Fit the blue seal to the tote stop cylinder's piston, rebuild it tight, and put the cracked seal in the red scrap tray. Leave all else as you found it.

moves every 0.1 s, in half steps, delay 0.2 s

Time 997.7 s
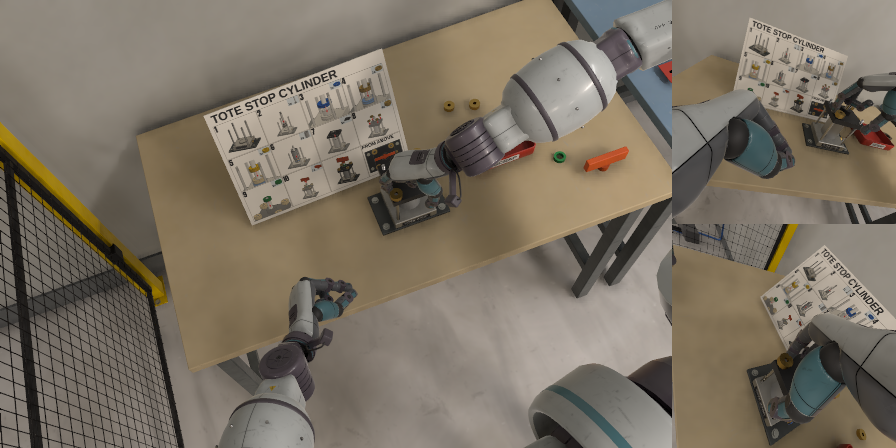C563 R509801415500600500410500544050t522514653i521614654m509555592e637710441 L470803362564564542555499417000t525451653i525436655m509444579e449711220

R508500460i501496501
R482502460501500498500i501497501
R463498465
R453502482i502505500
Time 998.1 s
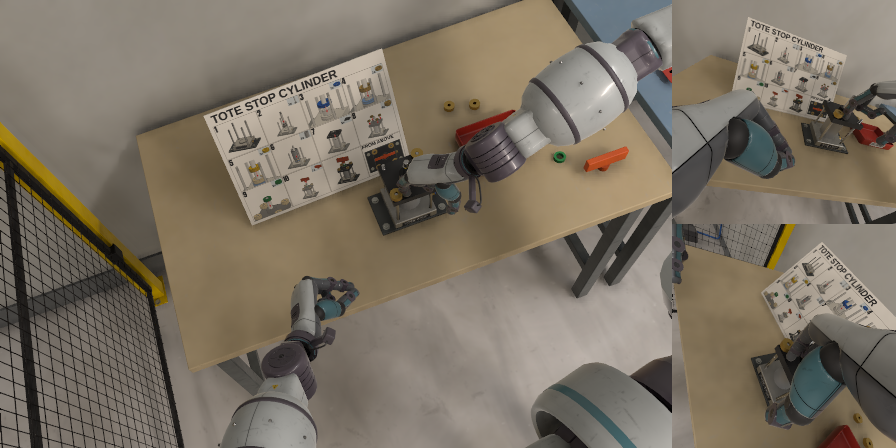C563 R514800409499600500411500546051t522508653i520605655m509554593e638710442 L471803362564564542555499417000t525451653i525436655m509444579e449711220

R453502504i502509500e457496493
R469500526i500511499e480492496
R491498542i499509499e506494501
R516504539i499504499e524502504
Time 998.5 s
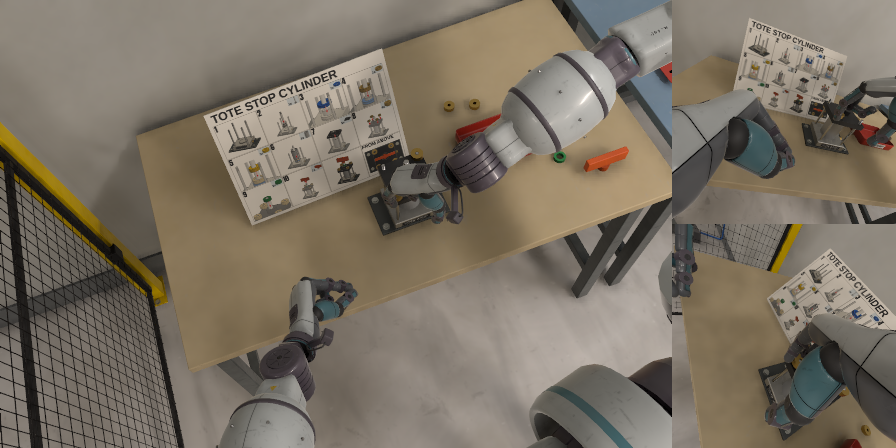C563 R505801409501600500410501544055t522508653i523612655m509554593e630710440 L470804362564564542555499417000t525451653i525436655m509444579e449711220

R531496535i498501500e542496505
R542498518i498497500e546496504
R544500499i498493501
R528502475i500492501
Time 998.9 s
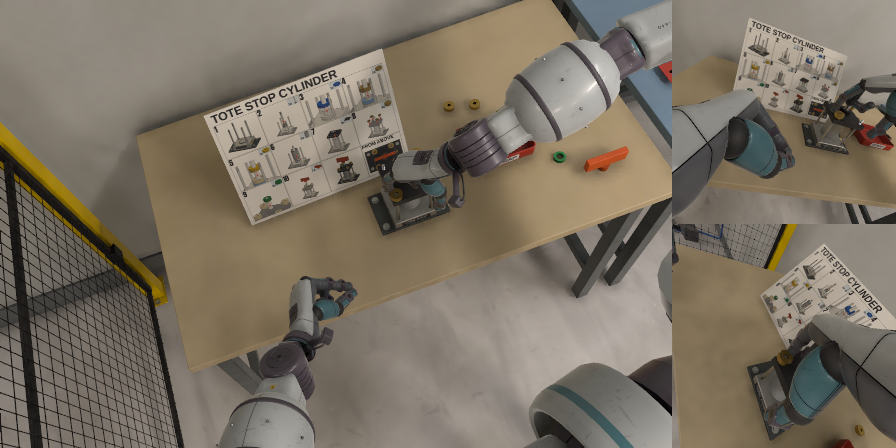C563 R510801414500600500410500545058t521507653i521618654m509554593e637709441 L470803362564564542555499417000t525451653i525436655m509444579e449711220

R504498460i501492501
R482500460i502495501
R467502464e454500496
R453502482e454496496
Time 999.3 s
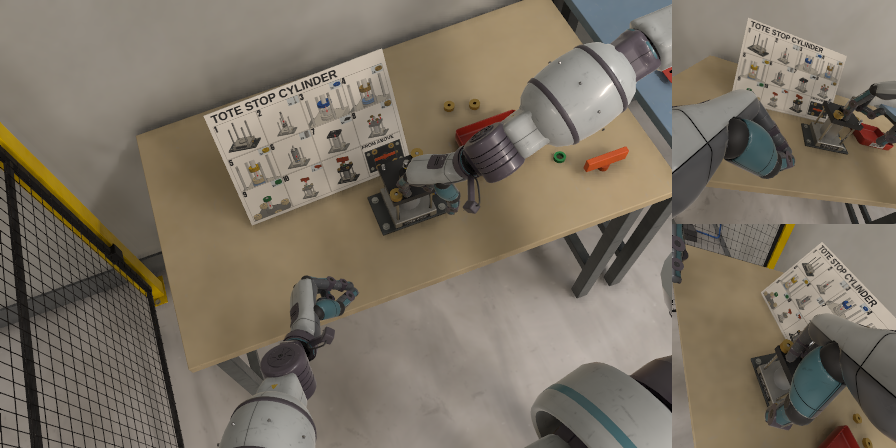C563 R513801409500600500411500546051t521507653i520604655m509554593e638711441 L471803362564564542555499417000t525451653i525436655m509444579e449711220

R451500503i501507499e457498495
R469498528i500509499e482496497
R495502542i499509499e506498501
R517498542i499505499e529496504
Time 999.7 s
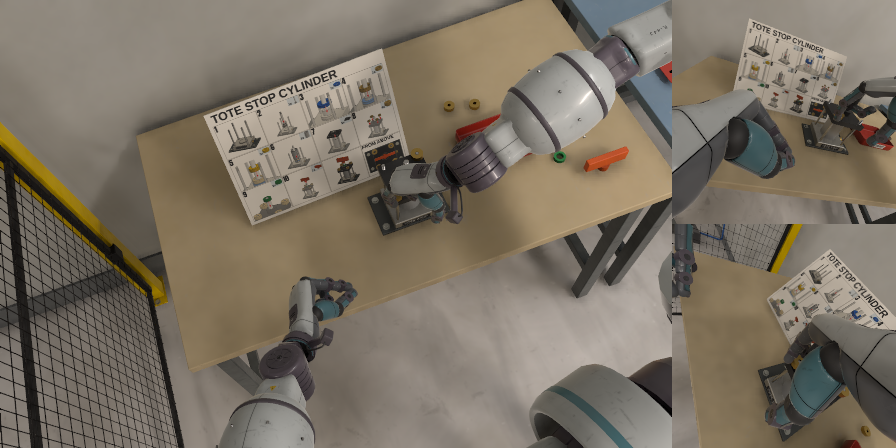C563 R505801407501600500410501544053t522507653i523608655m509554593e630711440 L470804361564564542555499417000t525451653i525436655m509444579e449711220

R531498535i498501500e542498505
R540496517i498496500e546496504
R544498499i499492501e538498503
R530502476i500491501e521502502
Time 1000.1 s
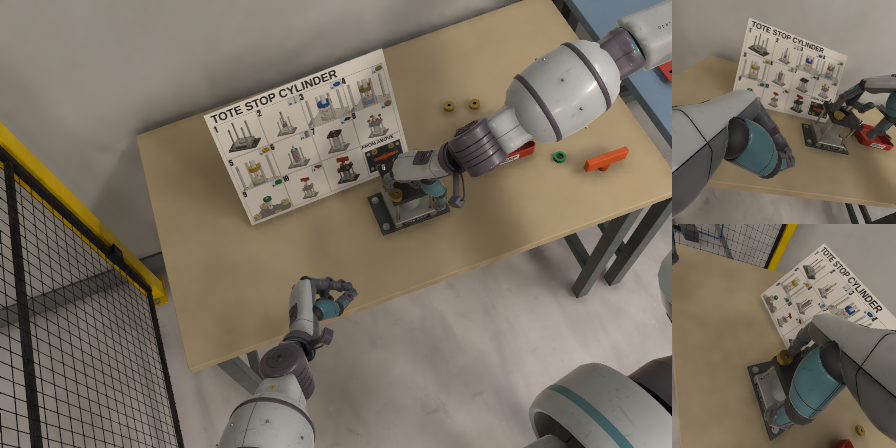C563 R511801414500600500411500545057t521507653i520617653m509554593e637709441 L470803362564564542555499417000t525451653i525436655m509444579e449711220

R506498461i501492501e496502500
R482498460e470502498
R467504464e458504497
R455500483e452500495
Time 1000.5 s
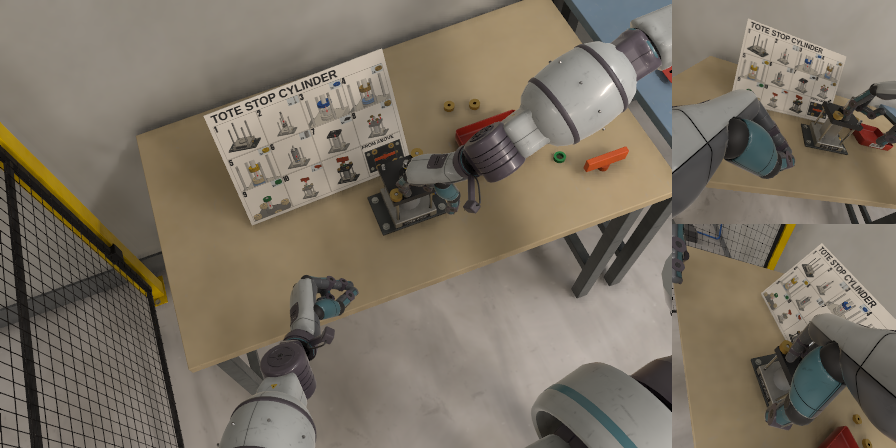C563 R513801408500600500411500545051t521507653i520604655m509554593e638710441 L470803362564564542555499417000t525451653i525436655m509444579e449711220

R452498506i501506500e458498495
R470502531i500510500e482496497
R493498547i499510500
R515498546i498508499
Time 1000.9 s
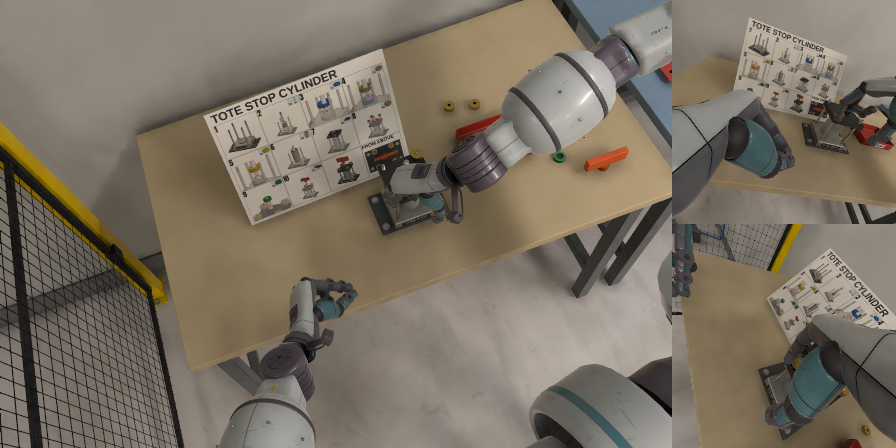C563 R505801407501600500410501544052t522507653i523605655m509554593e630710440 L470804362564564542555499417000t525451653i525436655m509444579e449711220

R533502534
R545500513i498497500
R546500494i499494501
R526500470i500493501e514498502
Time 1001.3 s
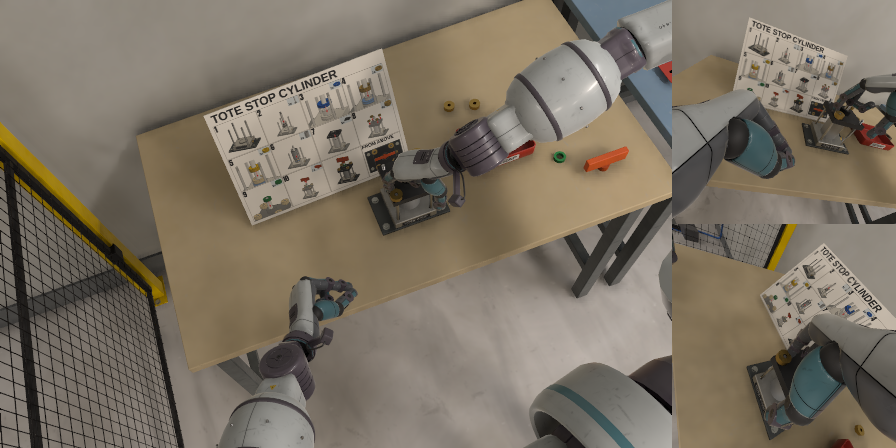C563 R512801414500600500411500545057t521507653i520616654m509554593e638710441 L470803362564564542555499417000t525451653i525436655m509444579e449711220

R499498456i500494501e483496499
R478500460i501497500e464498498
R462500471
R453500489i502504500
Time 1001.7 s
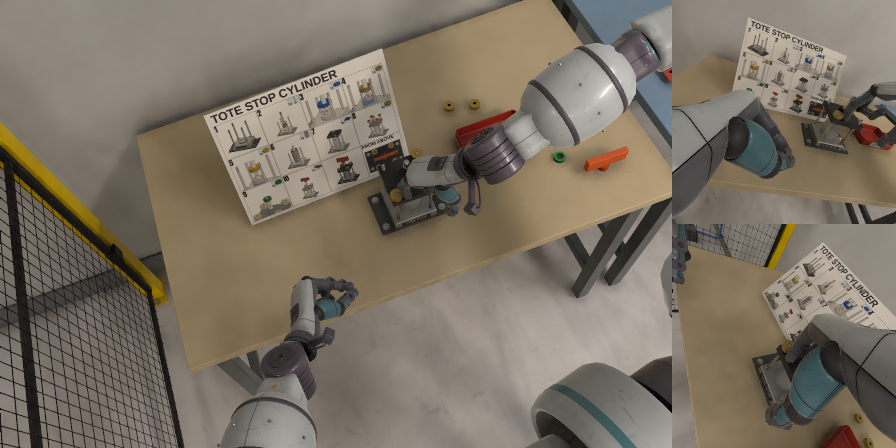C563 R512801407500600500411500545051t521507653i520604655m509554593e637710441 L470803362564564542555499417000t525451653i525436655m509444579e449711220

R451500507i501507500
R470498531i500509500
R496500544e513494501
R521498542e533492503
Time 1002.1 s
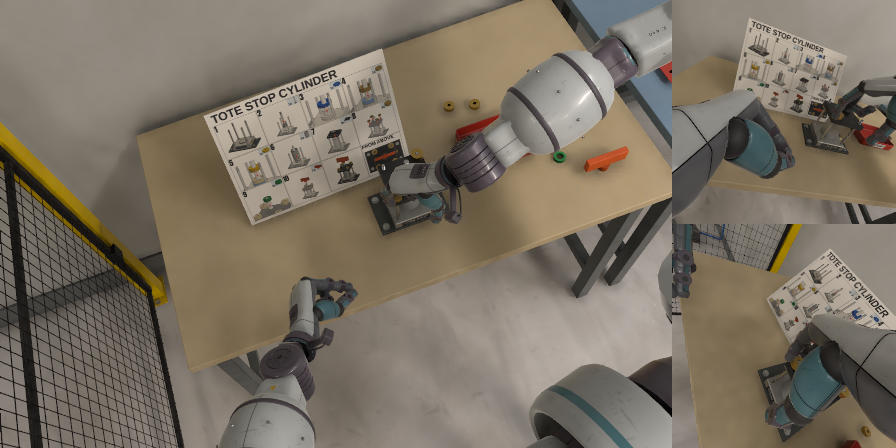C563 R504801409501600500410501544054t522508653i522611655m509554593e630711441 L470804362564564542555499417000t525451653i525436655m509444579e449711220

R535498530e542494505
R545500513i498496500e548498505
R547500496i499492500e544500504
R527500472i500490500e519500502
